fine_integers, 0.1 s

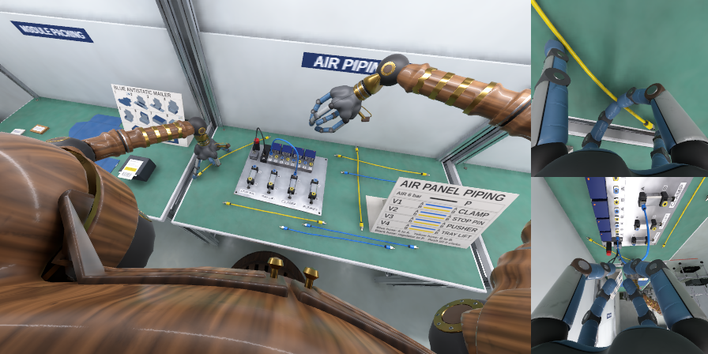R 706 -40 341, -3 58 -81, -69 58 44, 27, tips 0 -23 178, 23 0 179, 0 23 179, -23 0 179. L 597 457 17, 0 0 -100, -47 -88 0, 0, tips 0 8 164, 124 0 174, 1 -9 164, -130 0 171. Base. Camera 103 19 870, 49 13 -86, 25 -97 0
70565,-3952,34068,-10507,26130,8507,2665,0,-2343,17840,2298,-40,17864,15,2282,17858,-2288,11,17869,59689,45690,1749,-30473,7600,-21,0,0,808,16407,12417,31,17405,52,-906,16391,-12971,36,17065,0,0,0

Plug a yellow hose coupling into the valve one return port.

70534,-3950,34081,-10506,26129,8513,2696,0,-2262,17841,2280,1,17871,15,2314,17873,-2282,11,17856,59696,45690,1663,-30474,7617,-3,0,0,-1008,14703,12806,29,17141,-23,1737,13836,-12949,36,17087,6,-6,-2
